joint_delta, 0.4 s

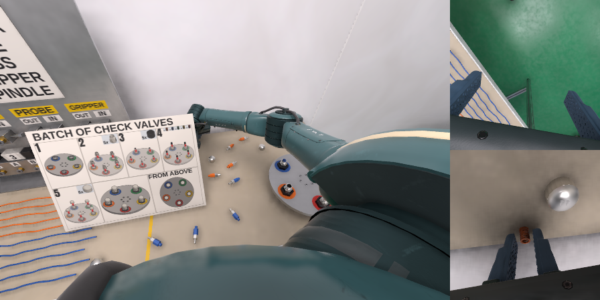R joints 64 30 -76 58 -132 58 -131, 675 -276 23, 49 -12 -87, 23 97 0, 22. L joints 102 108 -78 132 -77 109 -129, 237 424 265, 0 0 -100, -42 91 0, 110. Torso joints 455. Base. Head -34 45. Camera 97 -46 536, 59 -40 -70, -56 -83 0

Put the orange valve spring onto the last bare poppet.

R500497500495501498497488 B500500500
